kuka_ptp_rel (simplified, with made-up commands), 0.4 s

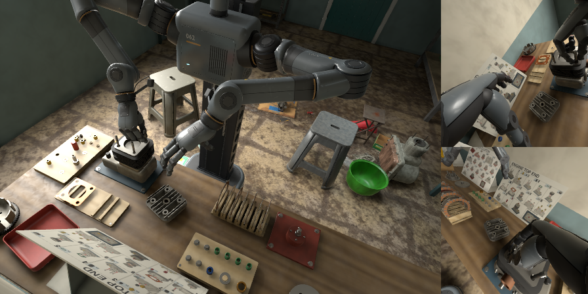R joints 106 80 -129 141 38 -27 95, 438 -80 159, -19 25 -95, 93 35 -10, 0, tips 16 35 125, 24 58 126, 6 44 69, -13 41 62. L joints 69 89 -69 138 71 -50 41, 503 142 244, 0 0 -100, -83 56 0, 96, tips 16 29 114, 31 -122 114, 6 -122 115, -20 -122 112. Torso joints 685. Base. Camera 946 400 832, -65 -24 -72, -43 90 9

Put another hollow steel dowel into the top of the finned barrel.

R: GRIP(7.7)
R: SET_thumb({thumb_x 0.6, thumb_y -6.0, thumb_z -0.3})
R: SET_index({index_x 1.2, index_y 5.5, index_z -0.2})
R: SET_middle({middle_x 0.0, middle_y 0.0, middle_z 1.5})
R: SET_ring({ring_x -0.2, ring_y 0.0, ring_z 1.3})
